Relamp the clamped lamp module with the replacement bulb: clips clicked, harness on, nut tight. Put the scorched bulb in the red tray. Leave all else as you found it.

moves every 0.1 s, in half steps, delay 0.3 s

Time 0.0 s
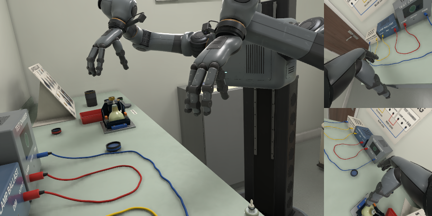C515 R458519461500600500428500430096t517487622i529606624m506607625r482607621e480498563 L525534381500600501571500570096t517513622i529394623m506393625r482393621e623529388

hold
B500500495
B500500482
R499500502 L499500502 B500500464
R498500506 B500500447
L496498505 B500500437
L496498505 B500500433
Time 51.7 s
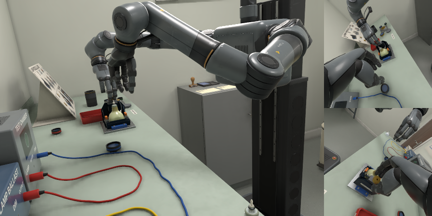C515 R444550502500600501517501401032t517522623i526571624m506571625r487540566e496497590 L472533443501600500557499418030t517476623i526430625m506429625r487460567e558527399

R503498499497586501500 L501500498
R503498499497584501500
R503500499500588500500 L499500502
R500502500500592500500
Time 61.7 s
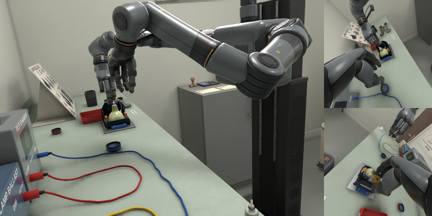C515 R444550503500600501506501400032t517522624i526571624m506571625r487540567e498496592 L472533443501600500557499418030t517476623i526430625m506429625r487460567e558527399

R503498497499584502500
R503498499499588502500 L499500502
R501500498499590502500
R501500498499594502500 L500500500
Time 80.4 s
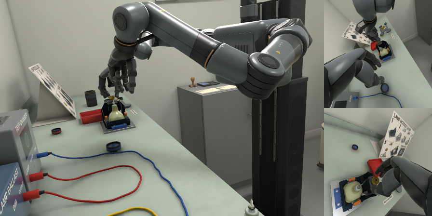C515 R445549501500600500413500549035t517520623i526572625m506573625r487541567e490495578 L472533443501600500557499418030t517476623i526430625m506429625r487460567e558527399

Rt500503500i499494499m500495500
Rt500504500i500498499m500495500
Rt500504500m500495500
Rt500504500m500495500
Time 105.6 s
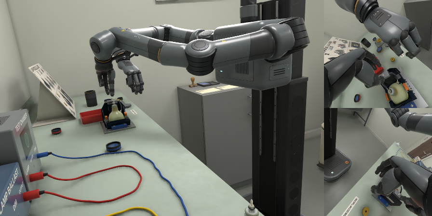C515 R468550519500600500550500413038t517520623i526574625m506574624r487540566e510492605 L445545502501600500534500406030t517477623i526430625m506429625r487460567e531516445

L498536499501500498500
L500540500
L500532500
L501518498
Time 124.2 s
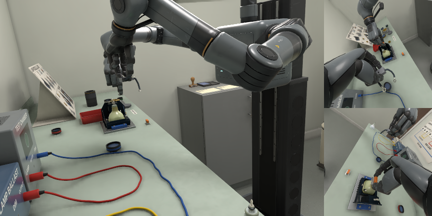C515 R458544494499600500506500400008t516528623i525560625m506545563r486543556e498493592 L473523440501600500557499418014t517469623i525438625m506438624r486457556e557522399

R535594516t505520494i498480492
R527580513t505513497i499487495
R519558507t505510498i499489496
R510540502
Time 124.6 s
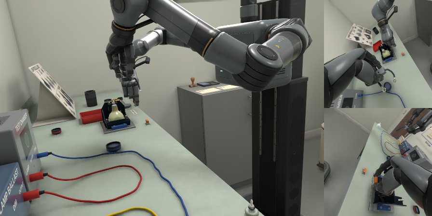C515 R471563500500600501506501400006t515529623i525560625m506545563r486543556e505495601 L473523440501600500557499418014t517469623i525438625m506438624r486457556e557522399

R504534501i499489496
R500524500
R500510500
Rt501506499i499495499
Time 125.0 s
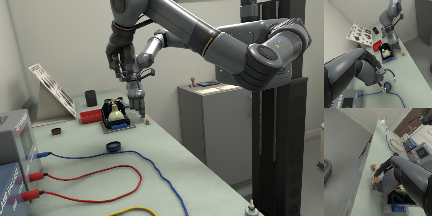C515 R473573501500600500506500400008t517528624i525560625m506545563r486543556e504499602 L473523440501600500557499418014t517469623i525438625m506438624r486457556e557522399

Rt499500500i500500501
Rt500499500i500501500
Rt500498500i500501499
Rt500498500i500502499
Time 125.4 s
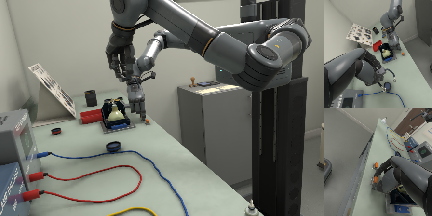C515 R473575501500600500506500400009t517527624i525562626m506545563r486543556e504499601 L473523440501600500557499418014t517469623i525438625m506438624r486457556e557522399

Rt500497500i500503500
Rt501494500i501508500m500499504r500499504
R500500500t501496500m500500506r500499505
Rt500499500m500501507r500499505
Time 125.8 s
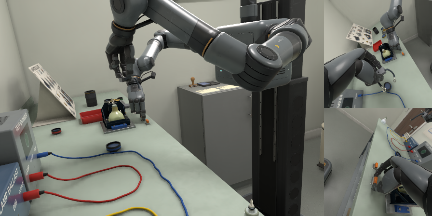C515 R473575501500600500506500400012t517525624i525563625m506545563r486543556e504499601 L473523440501600500557499418014t517469623i525438625m506438624r486457556e557522399

Rm500500506r500499506
Rm500500505r500499505
Rm500499504r500499505
hold
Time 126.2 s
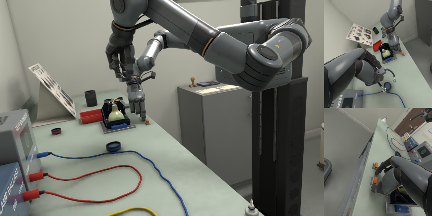C515 R473575501500600500506500400019t517522624i526570625m506545570r487541562e504499601 L473523440501600500557499418014t517469623i525438625m506438624r486457556e557522399

hold
R500472500m500500501
R498442499500502500500
R494414498500514500500e518464509
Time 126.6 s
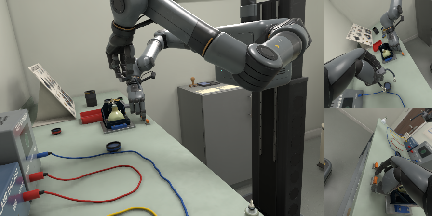C515 R473575501500600500506500400018t517522624i526571625m506544574r487540567e504499601 L473523440501600500557499418014t517469623i525438625m506438624r486457556e557522399

R493404495500526500500e522460511 Lt501480494i499511497
R491410494500526500500
R493434495501520498500
R493462497500512500500
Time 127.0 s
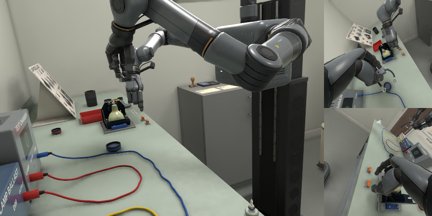C515 R472558500499600500496500400018t517522624i526571625m506544575r487540567e508493603 L473523440501600500557499418014t516469623i525438625m506438624r486457556e557522399

R496488499
hold
hold
Rt500499500i500501500m500500501 Lt503480493
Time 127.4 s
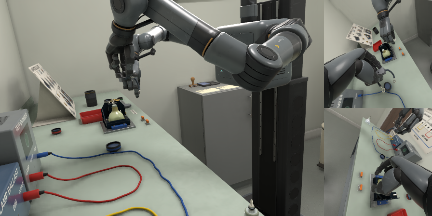C515 R471549500500600500486500401018t517522624i526571625m506544575r487540567e509490604 L473523440501600500557499418014t515469623i525438625m506438625r486457556e557522399

Rt500492501i501510502m500501511
Rt500479501i502522501m500514533
Rt500470499i503531499m500544546
Rt500473497m500558537
Rt500483497i501515497m500548518
Rm500527502
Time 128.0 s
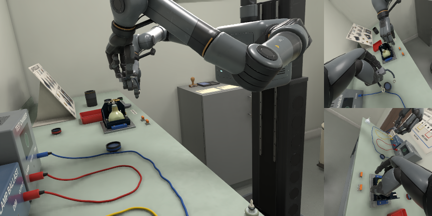C515 R471549500500600500486500401041t517510625i527586627m506549597r487540567e509490604 L473523440501600500557499418014t515469623i525438625m506437625r486457556e557522399

hold
hold
Lt504481493
hold
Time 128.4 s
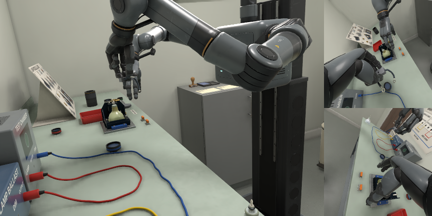C515 R471549500500600500486500401096t517488622i529606624m506605625r487540567e509490604 L473523440501600500557499418014t515469623i525438625m506437625r486457556e557522399

R493494497500504500500t500511502i499491502m500495500
R478484489500510500500t500516502i499485502m500489500
R459478479500514500500t500516501i499485501m500488500
R440480472500520500500t500511500i499489500m500488500
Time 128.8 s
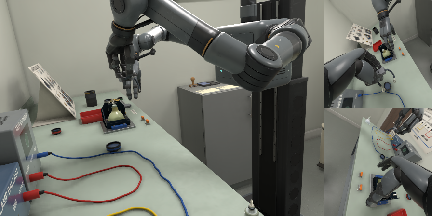C515 R471549500500600500486500401096t517487622i529606623m506607624r487540567e509490604 L473523440501600500557499418014t516469623i525438625m506438625r486457556e557522399

R429486468500524500500t500510499i499491499m500488500
R425496466500526500500t500513500i499490500m500488500
R436508471500524500500t500508500i499489500m500488500
R464522483499520502500t500505500i500495500m500489500
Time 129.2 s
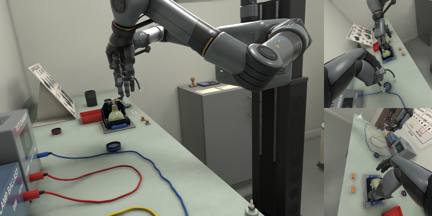C515 R460545495500600501473501404068t517505624i527589625m506593624r487540567e503492598 L473523440501600500557499418014t516469623i525438625m506438625r486457556e557522399

R485526494499512502500t500503500i500495500m500495500e496500494
R497516501499506502500i500497500m500496500e500498500
Rt500503500m500498500
Rt500504500i500497500m500496500r500500499
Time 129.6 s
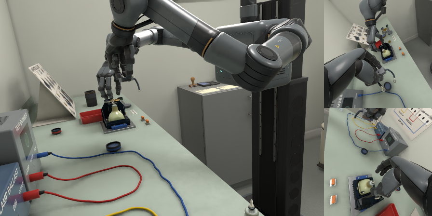C515 R449548490501600501458501409046t517515623i526578625m506578625r487540567e498494592 L473523440501600500557499418014t516469623i525438625m506438625r486457556e557522399

Rt500501500i500499500m500499500r500500499
Rr500500501
Ri500501500r500500501
hold
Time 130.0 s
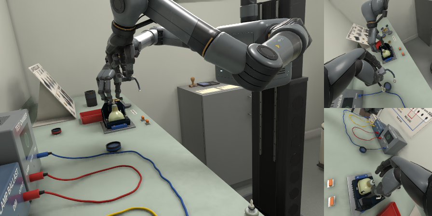C515 R449549490500600500457500410039t517519624i526574625m506574625r487540566e498494592 L473523440501600500557499418014t516469623i525438625m506438625r486457556e557522399

hold
R501518498
R501534498
R500540500
R500536500
R502522501
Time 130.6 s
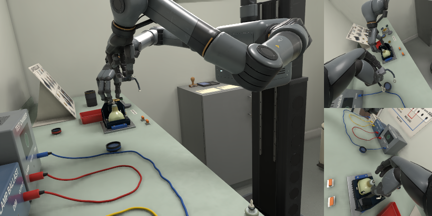C515 R449551490500600500457500410040t517518624i526575625m506575625r487540567e498495592 L473523440501600500557499418014t516469623i525438625m506438625r486457556e557522399

hold
hold
Rt500503500i500497500m500497500
R500500500t500505500i499494500m500495500
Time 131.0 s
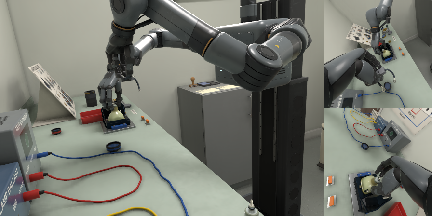C515 R449557490500600500457500410040t517518624i526575625m506575625r487540567e497497592 L473523440501600500557499418014t516469623i525438625m506438625r486457556e557521399

Rm500495500
Rt500504500i499494500m500495500
Rt500504500i499494500m500495500
Rt500504500i499494500m500495500
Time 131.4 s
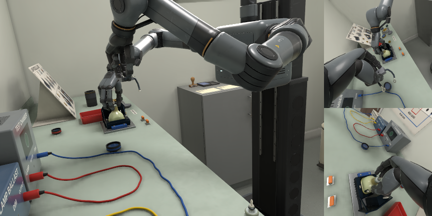C515 R449557490500600500457500410032t517522624i526570625m506571625r487540567e497497592 L473523440501600500557499418014t516469623i525438625m506438625r486457556e557522399

Rt500504500i499494500m500495500
Rt500504500i499494500m500495500
Rt500504500i499494500m500495500
Rt500505500i500498500m500495500
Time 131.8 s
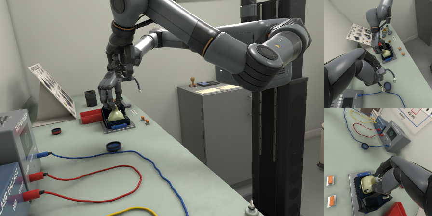C515 R449557490500600500457500410021t517526624i525564625m506565625r487540567e497497592 L473523440501600500557499418014t516469623i525438625m506438625r486457556e557521399

Rt500500499m500495500
Rt500502500i500496499m500499500
Rt501510498i499491498m500496498r500500498
Rt502517495i499489496m500494496r500500497
Rt502517495
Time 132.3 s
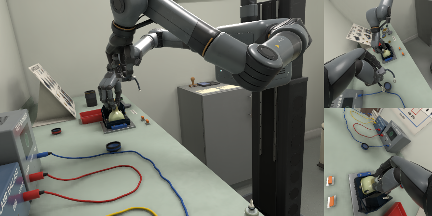C515 R449557490500600500457500410016t517528624i525561626m506560625r487540567e497497592 L473523440501600500557499418014t516469623i525438625m506438625r486457556e557521399

Rt502518495i499488496m500493497r500500497
R500500500m500492497r500500497
Rt502518495i499487496r500500497
Rr500500497
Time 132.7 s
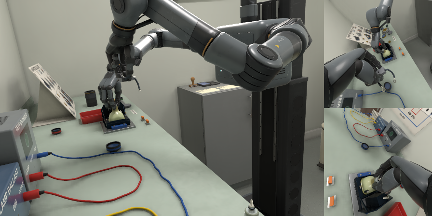C515 R449557490500600500457500410013t517530623i525560625m506560624r487540565e497497592 L473523440501600500557499418014t516469623i525438625m506438625r486457556e557522399

R500498500r500500497
R500488500t502519494
R500476500r500501497
R500460500
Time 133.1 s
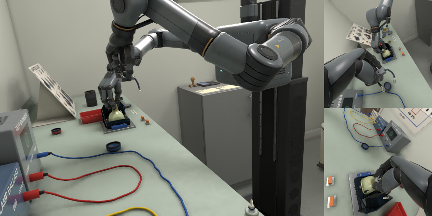C515 R449557490500600500457500410013t517530624i525560625m506559625r487540561e497497592 L473523440501600500557499418014t516469623i525438625m506438625r486457556e557522399

R502448501
R500442500t503521493i499487495m500491496r500501499
R500448500t504523492i499485495m500490495
R500468500r500502499
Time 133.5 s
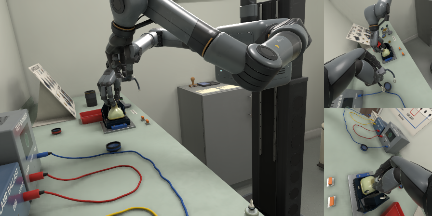C515 R449551490500600500457500410013t516530624i525560625m506559625r487541557e498495592 L473523440501600500557499418014t516469623i525438625m506438625r486457556e557521399

R500488500
hold
hold
R499476502500508500500
